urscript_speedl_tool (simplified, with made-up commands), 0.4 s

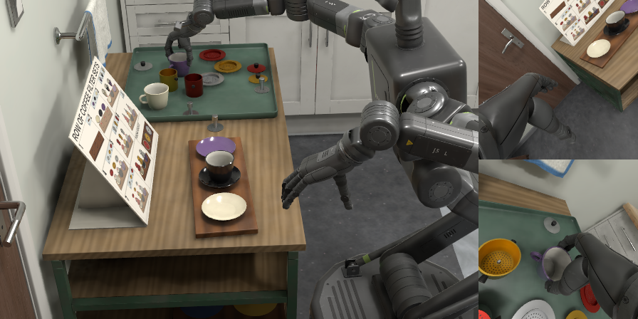R -221 1039 2163, 0 100 0, -78 0 63, 64, tips 15 8 124, 24 88 125, 6 87 125, -10 40 62, -21 39 56. L 137 856 1130, 0 100 0, 97 0 -24, 96, tips 15 12 123, 21 -106 124, 4 -106 125, -13 -107 122, -28 -104 102. Base. Camera 1099, -1 56 83, 100 2 0

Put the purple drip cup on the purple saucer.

right: speedl(in_tool([-0.004, -0.006, -0.074, 0.01, -0.01, -0.30]), a=5)
right: rq_move(123)
right: set_thumb([0.000, 0.000, 0.000])
right: set_index([0.000, 0.000, 0.000])
right: set_middle([0.000, 0.000, 0.000])
right: set_ring([0.000, 0.001, -0.010])
right: set_little([-0.001, 0.003, -0.007])
left: speedl(in_tool([0.000, 0.000, 0.000, 0.00, 0.00, 0.00]), a=5)
left: rq_move(0)
left: set_thumb([0.000, 0.000, 0.000])
left: set_index([0.000, 0.000, 0.000])
left: set_middle([0.000, 0.000, 0.000])
left: set_ring([0.000, 0.000, 0.000])
left: set_little([0.000, 0.000, 0.000])
set_base([0.000, 0.000, 0.000])
